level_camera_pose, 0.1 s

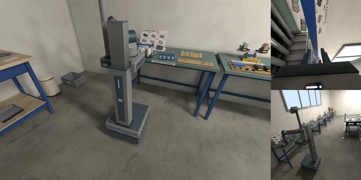R 68 430 1745, 85 0 52, 0 -100 0, 34. Base. Camera 569, 0 57 82, 100 0 0
R517608686585500552500400500034 B500500500

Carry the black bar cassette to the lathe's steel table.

R521608689585500552500400500034
